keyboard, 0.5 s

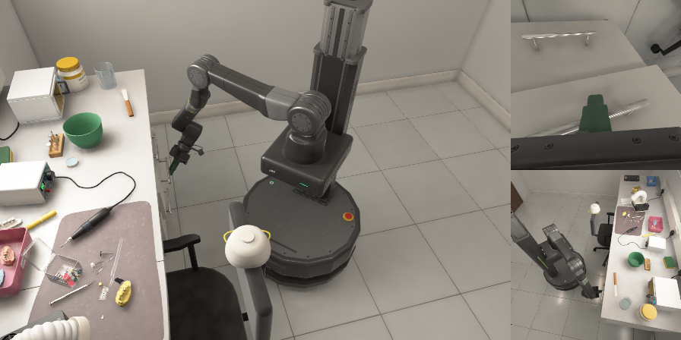R -378 1325 1240, -48 71 -51, 46 -29 -84, 0. Camera 1689, 1 72 69, 100 -1 0

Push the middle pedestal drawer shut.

> a23 s6 z2
